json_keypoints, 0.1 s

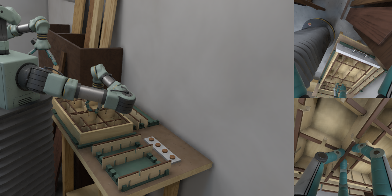R 386 -255 87, 4 8 -100, 49 87 9, 23, tips 0 -4 145, 23 14 146, -23 15 147. L 445 209 265, 0 0 -100, 89 45 0, 142, tips 0 109 127, 95 -55 129, -95 -55 129. Base. Camera -691 -1046 715, 85 38 -37, 44 -89 11
{"right": {"points": [380.2, -264.6, 206.5, 374.9, -274.2, 85.0, 396.2, -236.7, 88.8], "thumb": [0.0, -3.8, 145.3], "index": [23.3, 14.5, 146.1], "middle": [-23.4, 14.7, 147.0]}, "left": {"points": [444.7, 209.6, 384.7, 517.2, 245.4, 264.6, 372.3, 172.8, 264.9], "thumb": [0.0, 109.2, 127.0], "index": [94.9, -54.9, 129.0], "middle": [-94.9, -54.8, 129.0]}, "base": [0.0, 0.0, 0.000]}

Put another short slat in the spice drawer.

{"right": {"points": [379.8, -263.8, 206.3, 375.4, -271.7, 85.0, 394.8, -237.6, 88.5], "thumb": [0.0, 9.2, 136.8], "index": [21.5, 2.6, 143.3], "middle": [-21.2, 2.5, 144.1]}, "left": {"points": [444.6, 210.1, 384.7, 517.1, 245.8, 264.5, 372.2, 173.2, 264.8], "thumb": [0.0, 109.3, 126.9], "index": [95.7, -55.5, 128.0], "middle": [-95.7, -55.4, 128.0]}, "base": [-0.3, -0.1, 0.000]}
